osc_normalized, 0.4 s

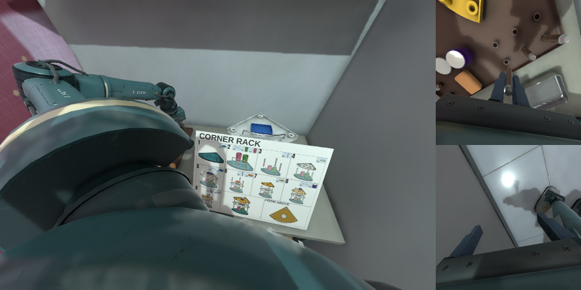R 32 -376 443, 1 -3 -100, -53 85 -3, 110. L 253 609 912, 0 1 -100, 100 -3 0, 15. Base. Head 52 46. Camera 79 63 1383, 43 55 -72, 78 -62 0

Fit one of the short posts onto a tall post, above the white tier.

[0.000, 0.000, 0.000, 0.000, 0.000, 0.000, -1.00, 0.189, -0.142, 0.418, -0.004, -0.003, -0.108, 0.99, 0.000, 0.000, 0.000, 0.000, 0.000]
